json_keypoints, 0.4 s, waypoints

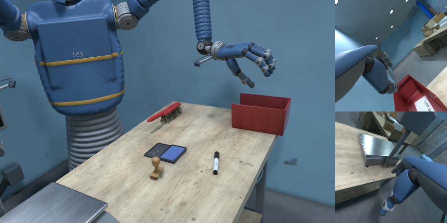R 805 -287 961, 0 0 -100, 100 0 0, 154, tips 26 -17 196, 37 167 198, 7 168 200, -22 169 194. L 632 775 1057, 49 47 -73, -70 -30 -65, 80, tips 26 -22 198, 37 -128 200, 7 -128 199, -22 -129 194. Camera 1718 123 1439, -90 19 -39, 24 97 -8
{"right": {"points": [805.4, -286.9, 1080.6, 718.3, -287.3, 960.8, 891.9, -287.2, 960.4], "thumb": [26.3, -17.3, 196.4], "index": [37.1, 167.1, 198.5], "middle": [7.0, 167.9, 199.6], "ring": [-22.1, 168.5, 193.7]}, "left": {"points": [573.8, 718.7, 1144.9, 597.4, 760.5, 1024.1, 667.1, 790.5, 1089.6], "thumb": [26.3, -21.8, 197.7], "index": [37.1, -127.9, 199.5], "middle": [7.1, -127.8, 199.0], "ring": [-21.7, -128.8, 193.6]}}

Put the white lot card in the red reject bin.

{"right": {"points": [804.3, -288.5, 1080.8, 717.4, -288.6, 960.9, 891.0, -288.6, 960.7], "thumb": [26.3, -17.2, 196.4], "index": [37.1, 167.0, 198.5], "middle": [7.0, 167.8, 199.6], "ring": [-22.1, 168.4, 193.7]}, "left": {"points": [573.3, 716.9, 1146.6, 597.0, 758.8, 1025.9, 666.4, 788.6, 1091.2], "thumb": [26.4, -21.9, 197.8], "index": [37.4, -128.2, 199.4], "middle": [7.1, -127.4, 199.0], "ring": [-21.6, -128.9, 193.6]}}
